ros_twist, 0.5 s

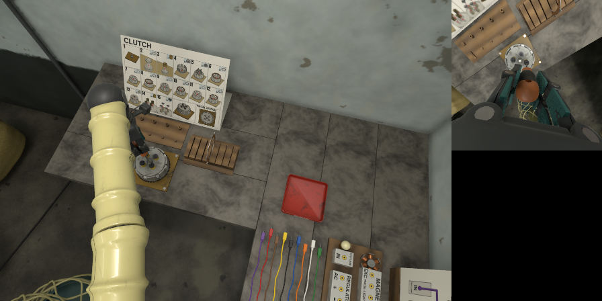R 773 -179 270, 0 -3 -100, -64 -77 2, 31. Base. Camera 543 -581 1071, 37 17 -91, 41 -91 0

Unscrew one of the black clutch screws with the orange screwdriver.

twist: {linear: {x: -0.002, y: 0.002, z: 0.016}, angular: {x: 0.00, y: 0.01, z: 1.38}}
gripper: {position: 0.000}
cmd_vel: {linear: {x: 0.000, y: 0.000}, angular: {z: 0.000}}
